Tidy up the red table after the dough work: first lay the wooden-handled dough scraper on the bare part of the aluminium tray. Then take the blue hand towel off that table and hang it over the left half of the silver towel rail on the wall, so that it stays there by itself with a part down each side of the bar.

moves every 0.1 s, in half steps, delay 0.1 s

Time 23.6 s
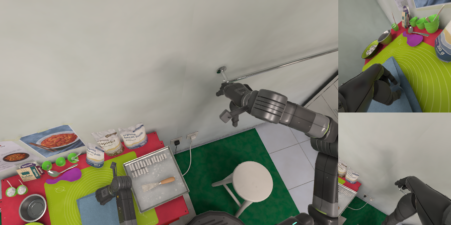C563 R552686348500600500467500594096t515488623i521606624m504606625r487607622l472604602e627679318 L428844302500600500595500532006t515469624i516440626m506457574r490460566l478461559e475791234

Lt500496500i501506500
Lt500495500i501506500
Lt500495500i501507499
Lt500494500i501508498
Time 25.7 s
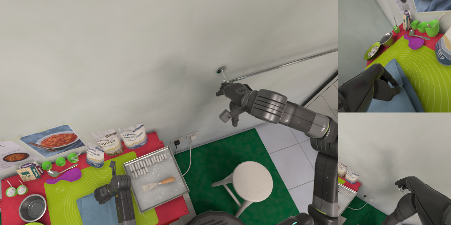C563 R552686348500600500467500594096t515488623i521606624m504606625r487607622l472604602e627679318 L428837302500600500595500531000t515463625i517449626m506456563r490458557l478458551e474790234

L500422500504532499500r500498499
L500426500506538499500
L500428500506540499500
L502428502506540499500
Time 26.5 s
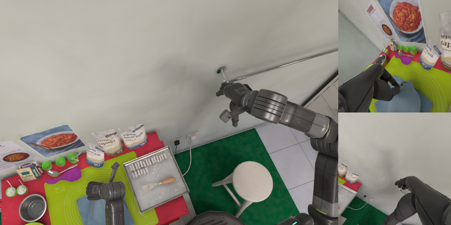C563 R552686348500600500467500594096t515488623i521606624m504606625r487607622l472604602e627679318 L428806304502600507599499484000t515462625i517449626m506455563r490457556l478458551e462779220

L502428500506540499500
L502426500506540499500
R504504499 L502426500507540497500
R508512503499500508500 L502420502507538495500
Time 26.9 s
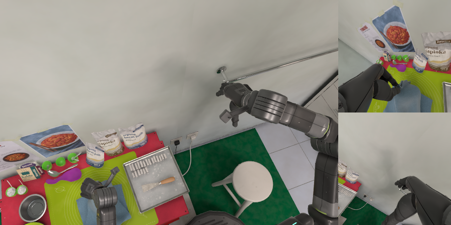C563 R552686348500600500467500594096t515488623i521606624m504606625r487607622l472604602e627679318 L428791304505599510590500457000t516462625i517449626m506455563r490457556l478458551e457771215

R511522508496500516500 L502410502509536495500
R518538515494502523500 L504396501511534492500
R521548519493502529500 L506386501514532490500
R523556522491502535500 L506380501516532488500
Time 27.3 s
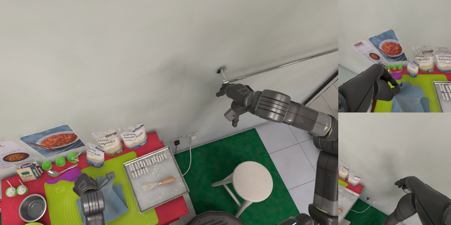C563 R553690349491600498468499595096t515488623i521606624m504606625r487607622l472604602e633683322 L428773304512598513576500436000t516462625i517449626m506455563r490457556l478458551e453764214

R523556520490500537500 L506382501516532488500
R523558520490502537500 L506382499514530488500
R523558520490502537500 L506382499514530488500
R523560520490502537500 L506382501514530488500
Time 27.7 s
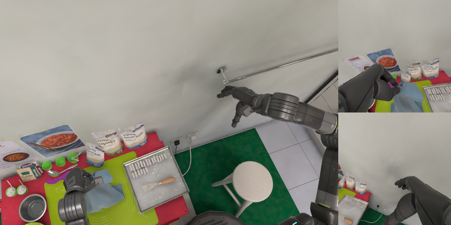C563 R556701354467594492469497595096t515488623i521606624m504606625r487607622l472604602e648697328 L429749305523595519561501420000t516462625i517449626m506455563r490457556l478458551e450755219

R523560522490502537500 L508382501516532488500
R523560522490500537500 L517386507516532488500
R523560522490500537500 L525390510516532488500e500434555
R523560520491502535500 L540402518514530486500e501432545
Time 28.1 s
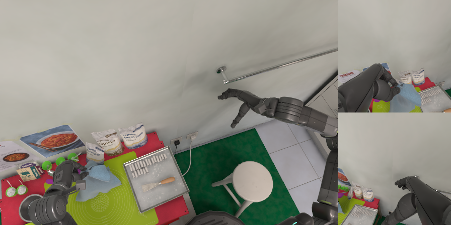C563 R559712358444582486471496596096t515488623i521606624m504606625r487607622l472604602e662713330 L431725306536591523542506410000t516462625i517449626m506455563r490457556l478458551e448744231

R523560520490502537500 L553412524514526486500e505442535
R522558517491502535500 L573434536510516485500e508466538
R520558517491502533500 L590450546508504485500
R516544515494502527500 L601472552504500486500
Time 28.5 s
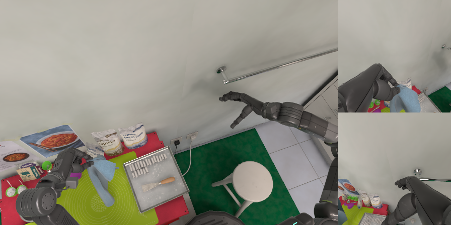C563 R562723362426565482473495596096t515488623i521606624m504606625r487607622l472604602e674727326 L442707311548584523526511404000t516462625i517449626m506455563r490457556l478458551e449733239

R513530510495500519500 L603484552504498486500
R508516503 L603494552504498486500
L605496553506498487500
R500502498 L605496555504500486500
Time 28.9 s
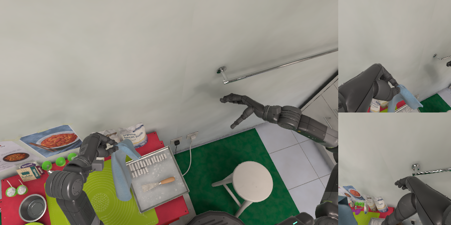C563 R564730365417553480474495596096t515488623i521606624m504606625r487607622l472604602e679734323 L462703323556579526528511405000t516462625i517449626m506455563r490457556l478458551e452735248

L605496555504500488500
L607496555504500488500
L605496553504498488500
L603496552504500486500
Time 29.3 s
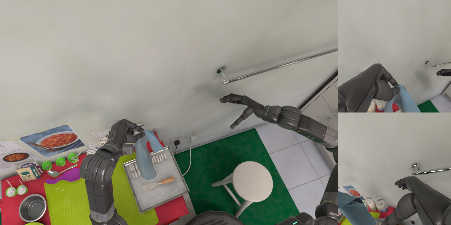C563 R564730365418553480474496596096t515488623i521606624m504606625r487607622l472604602e679734323 L486702336563573528530511405000t516462625i517449626m506455563r490457556l478458551e459738261

L603494552504500486500
L596496549504500488500
L587496542504498490500
L568498531503498492500
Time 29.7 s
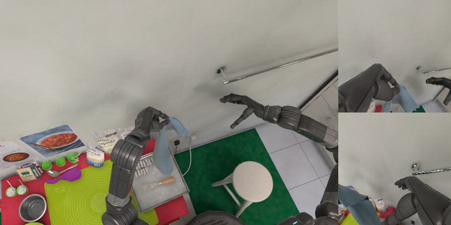C563 R564730365418553480474496596096t515488623i521606624m504606625r487607622l472604602e679734323 L504700345568567530531510405000t516462625i517449626m506455563r490457556l478458551e464739269

L545500521503500494500
L523500510503500496500
hold
hold
